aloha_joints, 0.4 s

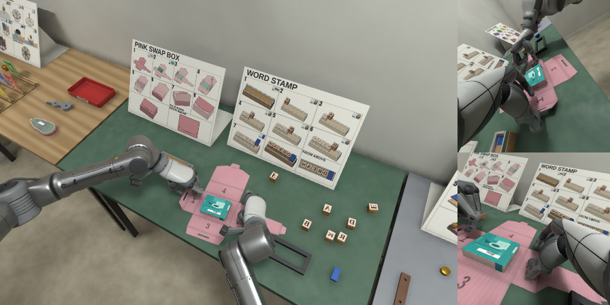R joints 16 21 -34 103 7 -50 53, 649 -91 11, 22 41 -88, 97 1 25, 14, tips 16 30 122, 18 72 124, 7 47 80, -11 43 71. L joints 45 39 -50 93 84 -57 -37, 634 88 24, 1 -11 -99, -13 98 -11, 22, tips 15 -22 123, 18 -72 124, 7 -47 80, -11 -43 71. Torso joints 702. Base. Camera 220 -265 918, 55 26 -79, 36 -93 -6
[0.787, 0.688, -0.876, 1.632, 1.464, -0.988, -0.650, 0.21, 0.015, -0.022, 0.123, 0.018, -0.072, 0.124, 0.007, -0.047, 0.080, -0.011, -0.043, 0.071, 0.288, 0.373, -0.597, 1.802, 0.127, -0.873, 0.922, 0.13, 0.016, 0.030, 0.122, 0.018, 0.072, 0.124, 0.007, 0.047, 0.080, -0.011, 0.043, 0.071, 0.702, 0.000, 0.000, 0.000]

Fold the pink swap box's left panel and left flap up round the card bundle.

[0.738, 0.719, -0.818, 1.612, 1.562, -0.973, -0.777, 0.03, 0.019, -0.040, 0.118, 0.018, -0.072, 0.124, 0.006, -0.047, 0.080, -0.011, -0.043, 0.072, 0.273, 0.361, -0.600, 1.786, 0.109, -0.851, 0.923, 0.34, 0.012, 0.008, 0.125, 0.018, 0.072, 0.123, 0.007, 0.047, 0.080, -0.011, 0.043, 0.071, 0.701, 0.000, 0.000, 0.000]
